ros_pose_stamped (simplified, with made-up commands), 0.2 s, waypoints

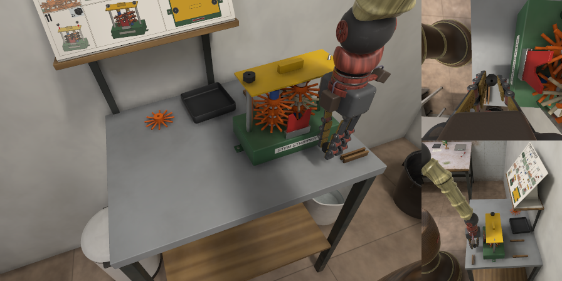R 487 -66 70, 0 0 -100, 99 17 0, 26. Base. Camera 125 263 545, 70 -9 -71, -24 -97 -11
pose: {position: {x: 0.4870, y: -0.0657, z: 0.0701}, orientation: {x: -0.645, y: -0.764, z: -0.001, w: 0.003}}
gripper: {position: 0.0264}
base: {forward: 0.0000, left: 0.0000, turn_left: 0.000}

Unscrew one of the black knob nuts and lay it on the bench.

pose: {position: {x: 0.4855, y: -0.0661, z: 0.0344}, orientation: {x: -0.681, y: -0.732, z: -0.001, w: -0.001}}
gripper: {position: 0.0175}
base: {forward: 0.0001, left: 0.0000, turn_left: 0.000}
